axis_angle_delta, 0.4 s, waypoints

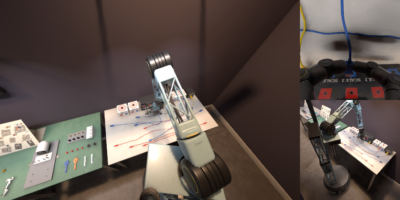R 658 199 967, 22 9 -97, -32 95 2, 9, tips 0 -19 157, 30 126 155, 0 14 159, -30 125 157. Base. Head 6 53. Camera 15 211 1993, 60 6 -80, 10 -100 0

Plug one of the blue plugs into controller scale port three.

position: 1.4 1.0 -3.6; rotation: 0.03 -0.05 1.00 8.3; gripper: 0.0; thumb: 0.0 1.6 -1.0; index: 0.0 0.0 0.0; middle: 0.0 -2.7 -1.8; ring: 0.0 0.2 -0.2
base: 0.0 0.0 0.0
